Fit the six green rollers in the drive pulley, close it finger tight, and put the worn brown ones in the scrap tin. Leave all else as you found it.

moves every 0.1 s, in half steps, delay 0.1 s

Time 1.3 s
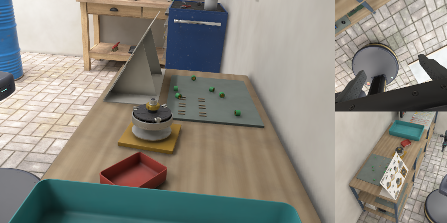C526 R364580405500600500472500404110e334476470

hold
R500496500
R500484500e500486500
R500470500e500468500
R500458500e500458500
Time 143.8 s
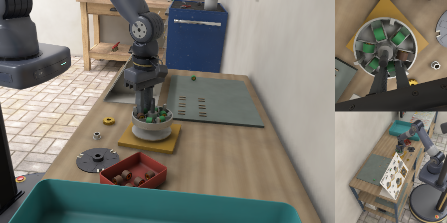C526 R490594441500600500435500424018e442470464

R499450499500494500500
R498442496500486500500
R497450489500466500500
R495470482500440500500
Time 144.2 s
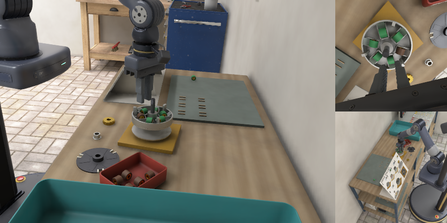C526 R490584441500600500441500419019e438465466

R497486477500426500500
R498498476500420500500
R497508477500420500500
R497518477500420500500
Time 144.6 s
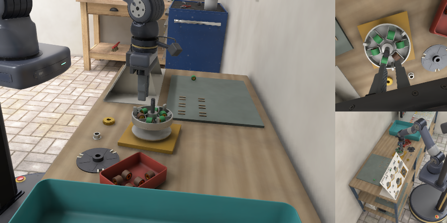C526 R490582436500600500493500400019e436464464

R497526480499436499500
R497536486499460499500
R494534494500482500500
R496524502500494500500
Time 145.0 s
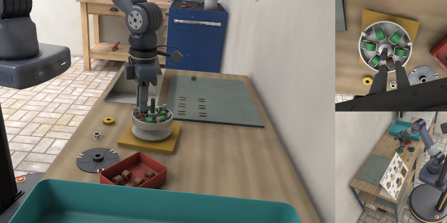C526 R489588432500600500531500405019e438468461

R494516503
R496512502
R496512502
R497512503
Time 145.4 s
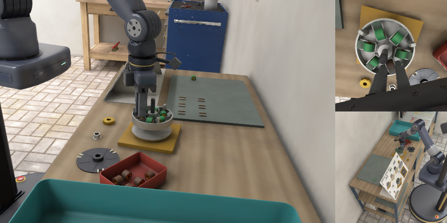C526 R489592432500600500533500406019e440470460

R499508501500500500481
hold
hold
hold
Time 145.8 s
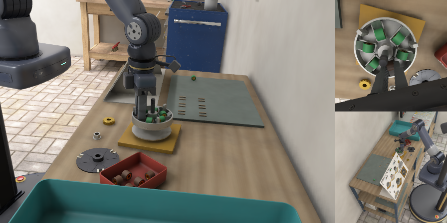C526 R489594433500600500533500406014e440471459

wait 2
R499482501
R499460499
R499436499
R498424496500504500500
R501438479500518500500
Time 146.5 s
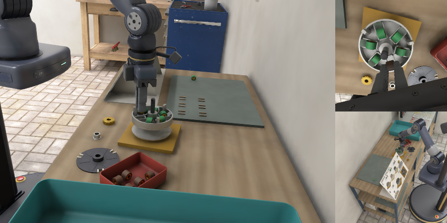C526 R489588432500600500533500406014e437467461

R502464455500536500500
R502492428501554501500
R502512411500568500500
R502528405500572500500
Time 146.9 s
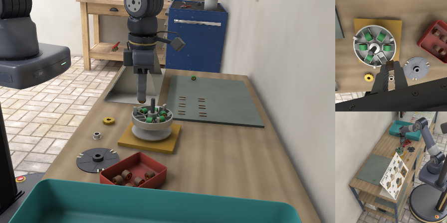C526 R489578423500600500509500400014e434466458

R503536407499572499500
R505546411499568499500
R505552419499562499500
R504562438500548500500
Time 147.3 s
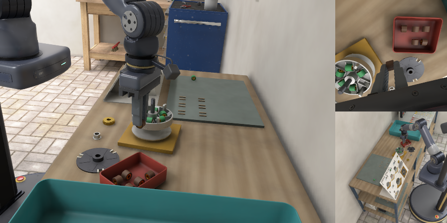C526 R490585403500600501456501410014e437477446

R503568459500532500500
R499566480499516499500
R497558494
R497542500
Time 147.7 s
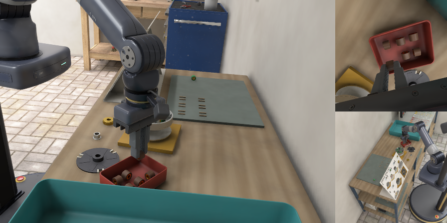C526 R491600393500600501435501424014e441490438

R499528501
hold
R499502501
hold
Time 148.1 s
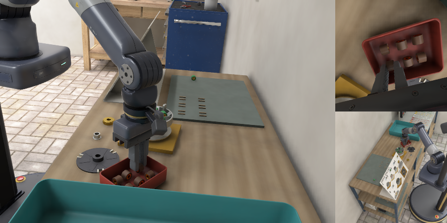C526 R491607393501600500434501424014e442494437

hold
R499498501500500500514
R499498501500500500506
hold
hold
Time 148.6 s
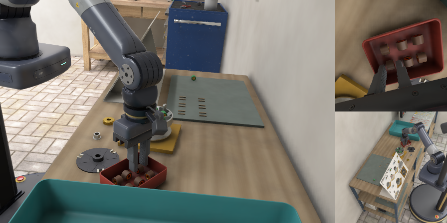C526 R491607393501600500434501424023e442494437

R499488501
R499470501
R503448508
R513428524500498500500
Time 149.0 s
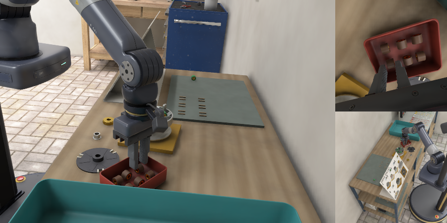C526 R491604393500600500435501424020e442492437

R528426546500494500510
R543440568500490500500
R550458584500488500500
R553472589500488500500
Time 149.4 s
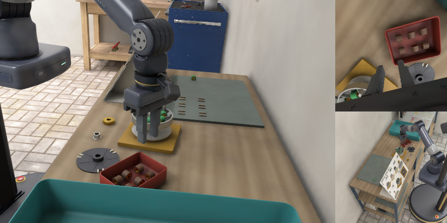C526 R497590402501600500438501422030e442483445

R551480592500488500500
R549486596500486500500
R548490598500486500500
R546492599501486499500
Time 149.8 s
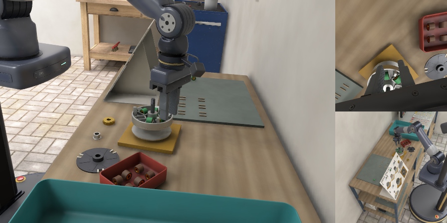C526 R509585422500600500446500416030e447480456

R545492601501486499500
R542496598500488500500
R541500599500488500500
R539502601501486499500
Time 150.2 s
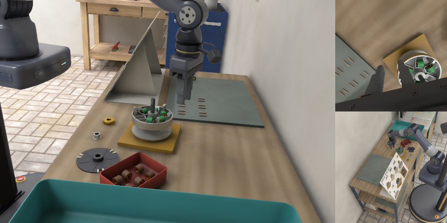C526 R518584441501600500453500412030e452480468

R532502602501486499500
R527506603500486500500
R525506604500486500500
R528502604501486501500
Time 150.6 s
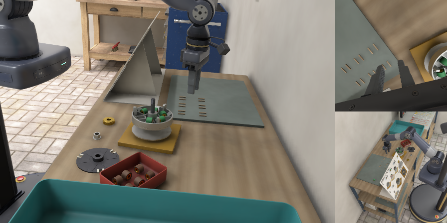C526 R526585463501600500462500407030e456482479

R524502603503488500500
R521506603501488499500
R518510603500486500500
R514510604500486500500
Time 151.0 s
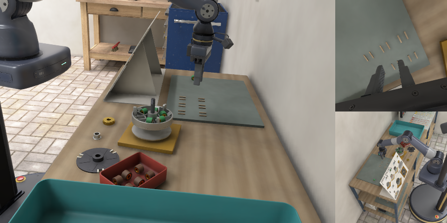C526 R532586486500600500472500404030e459485491

R510510603501486499500
R506508605501488499500
R504508606501488499500
R506508607500486500500
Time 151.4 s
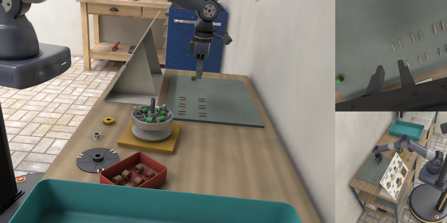C526 R535589508500600500482500402030e461490503

R504508603500486500500
R501510606501486499500
R497512605501488499500
R494512602500488500500
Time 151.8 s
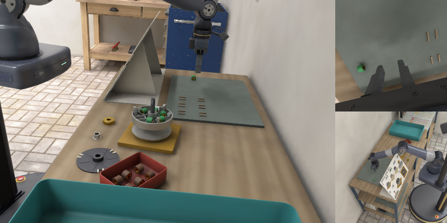C526 R536591535500600500493500400030e462497515

R495512589500490500500
R495508564501492499500
R495502537
R496498516
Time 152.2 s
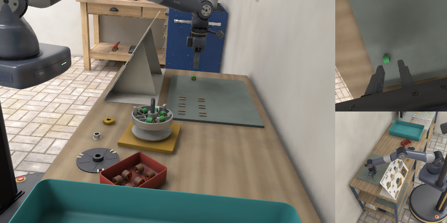C526 R536594554500600500501500400030e462505525

hold
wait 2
R499498499
R499508499
R497528497
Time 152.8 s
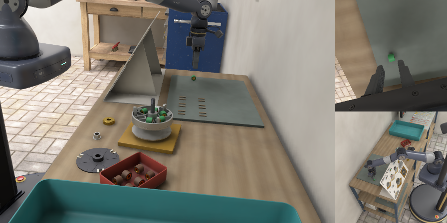C526 R536594556501600500501500400030e462506526

R496542496500498500500
R496544496
R497534497
R499526499
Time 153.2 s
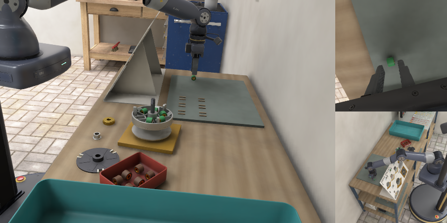C526 R535601556500600500502500400030e463511526

R497514500
R497504500
hold
R499498499500500500470
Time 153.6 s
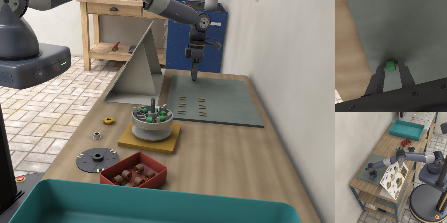C526 R535606556500600500502500400030e463513526

hold
hold
hold
hold
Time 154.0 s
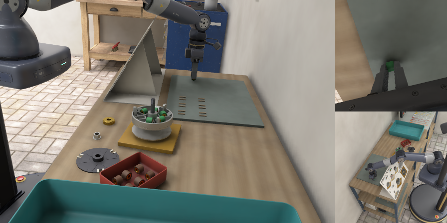C526 R535606556500600500502500400014e463513526

hold
hold
hold
R497496497
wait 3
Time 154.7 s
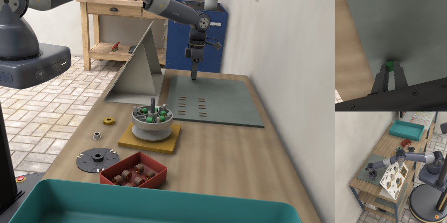C526 R535606555500600500502500400014e463513526

R497482494
R498464484
R502450455500498500500
R502448422500494500500
R499454400500494500500
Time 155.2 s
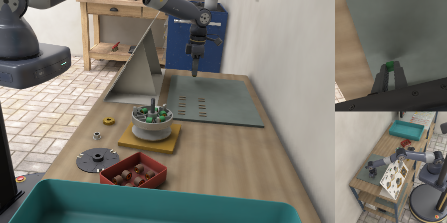C526 R536600551500600500503500400014e463507524

R494462393500494500500
R491466390500492500500
R489468390500492500500
R484472394500492500500
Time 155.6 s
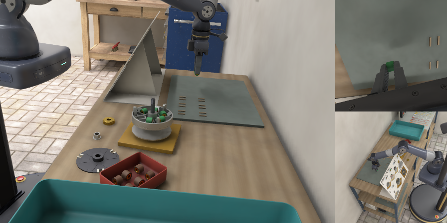C526 R535592528501600501508500400014e462494511

R479476394499492501500
R475476393499492501500
R472476393500492500500
R465478395500494500500
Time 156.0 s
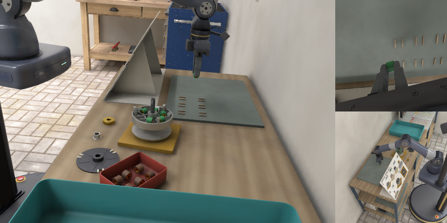C526 R531587506500600500514500401014e459485499

R460482396500494500500
R455484397500492500500
R453484398499492501500
R449482402497492500500
